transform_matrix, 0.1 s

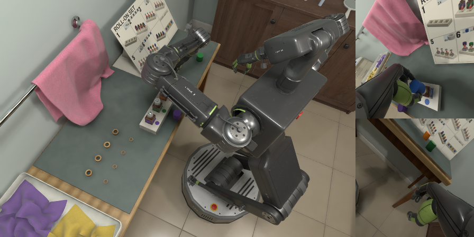R 317 -382 717, 0 0 -100, 87 49 0, 33, tips 15 23 124, 23 71 125, 6 71 125, -10 41 66, -21 39 60. L 467 46 934, 1 0 -100, -52 -86 0, 18, tips 15 -25 124, 16 -70 125, 6 -45 63, -10 -42 56, -22 -41 51. Base. Camera -45 611 1836, 31 -39 -87, -71 -70 6
right matrix: -0.494 0.869 0.000 0.317 0.869 0.494 0.004 -0.382 0.003 0.002 -1.000 0.717; gripper: 0.033; thumb: 0.015 0.023 0.124; index: 0.023 0.071 0.125; middle: 0.006 0.071 0.125; ring: -0.010 0.041 0.066; little: -0.021 0.039 0.060
left matrix: 0.857 -0.516 0.007 0.467 -0.516 -0.857 0.001 0.046 0.005 -0.004 -1.000 0.934; gripper: 0.018; thumb: 0.015 -0.025 0.124; index: 0.016 -0.070 0.125; middle: 0.006 -0.045 0.063; ring: -0.010 -0.042 0.056; little: -0.022 -0.041 0.051
base: 0.000 0.000 0.000

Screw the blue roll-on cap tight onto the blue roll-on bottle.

right matrix: -0.494 0.869 -0.001 0.317 0.869 0.494 0.004 -0.382 0.004 0.001 -1.000 0.716; index: 0.024 0.070 0.125; middle: 0.006 0.071 0.126; ring: -0.010 0.041 0.065; little: -0.021 0.039 0.059
left matrix: 0.862 -0.508 0.002 0.467 -0.508 -0.862 0.003 0.049 0.000 -0.003 -1.000 0.930; gripper: 0.002; thumb: 0.016 -0.038 0.121; index: 0.017 -0.056 0.122; little: -0.021 -0.041 0.051
